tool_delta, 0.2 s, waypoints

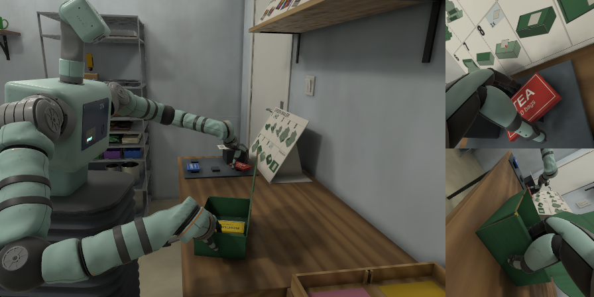R -8 439 677, 33 92 21, 11 -26 96, 7, tips 12 29 104, 17 49 105, 4 50 105. L 89 446 1333, 0 100 0, -72 0 -69, 78, tips 13 6 104, 17 -84 106, 3 -84 105. Camera 1276, 0 27 96, 100 -2 0

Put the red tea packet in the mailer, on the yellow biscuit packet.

R500500500500500500493t500503499i500499500m500499500 L501500499500500500471t500484500i500514499m500517500
